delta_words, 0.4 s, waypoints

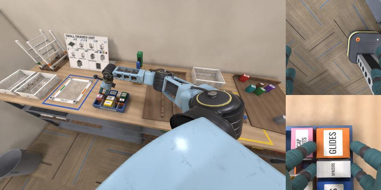R -278 551 455, -42 90 9, 20 0 98, 46, tips 19 -31 131, 19 31 131, -19 30 131, -19 -30 131. L -533 257 -113, 0 100 0, 75 0 66, 112, tips 19 66 131, 19 -66 131, -19 -66 131, -19 66 131. Base. Head -41 53. Camera 1399, 0 80 60, 100 0 0

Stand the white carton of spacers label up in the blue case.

R down 1 tipaway 0 open 16t500489500i500510500m500485497r500512498 L right 0 B500500500 E501500
